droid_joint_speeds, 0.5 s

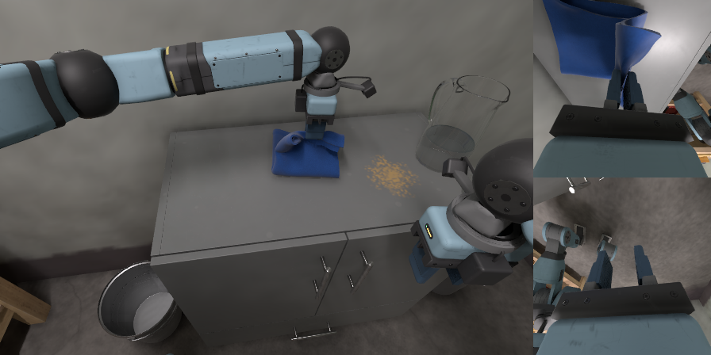R joints 73 34 -80 104 -103 94 -145, 558 -139 942, 0 0 -100, 56 -83 0, 36. L joints 73 20 -73 65 71 -93 -13, 743 156 926, -1 0 -100, -82 -57 1, 9. Torso joints 281. Camera 290 -48 1291, 55 41 -73, 60 -80 0

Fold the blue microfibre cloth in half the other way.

[0.00, 0.00, 0.00, 0.00, 0.00, 0.00, 0.00, 0.61, -0.06, -0.19, -0.01, -0.67, -0.07, 0.25, -0.43, 0.92, 0.000]
